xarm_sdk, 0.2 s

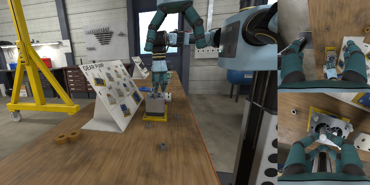R 431 119 131, -1 0 -100, 28 -96 0, 11, tips 19 -15 130, 19 12 131, -19 3 130, -19 -7 130. L 379 367 313, 0 1 -100, 100 -2 0, 112, tips 19 66 131, 19 -66 131, -19 -66 131, -19 66 131. Base. Camera 395 748 294, 20 -94 -27, -98 -20 -5
right.set_servo_cartesian([430.7, 119.4, 131.2, -179.8, 0.3, 16.2])
right.set_gripper_position(84)
right.move_thumb(18.7, -15.1, 130.0)
right.move_index(18.6, 12.1, 130.6)
right.move_middle(-18.6, 3.1, 129.6)
right.move_ring(-18.6, -6.6, 129.7)
left.set_servo_cartesian([378.9, 367.0, 313.1, -179.9, -0.3, 88.7])
left.set_gripper_position(850)
left.move_thumb(18.7, 66.0, 131.1)
left.move_index(18.6, -66.2, 130.9)
left.move_middle(-18.6, -65.9, 130.8)
left.move_ring(-18.6, 66.1, 131.1)
base.move(0.0, 0.0, 0.0)

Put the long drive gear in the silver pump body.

right.set_servo_cartesian([431.3, 119.8, 131.4, -179.8, 0.1, 16.1])
right.set_gripper_position(0)
right.move_thumb(18.7, -10.1, 127.9)
right.move_index(18.6, 2.1, 126.6)
right.move_middle(-18.6, -4.9, 125.6)
right.move_ring(-18.6, 1.4, 125.7)
left.set_servo_cartesian([378.6, 367.1, 313.1, -179.9, -0.4, 88.7])
left.set_gripper_position(847)
left.move_thumb(18.4, 66.2, 130.8)
left.move_index(18.6, -65.9, 131.6)
left.move_middle(-18.6, -66.6, 131.1)
base.move(0.0, -0.1, 0.0)
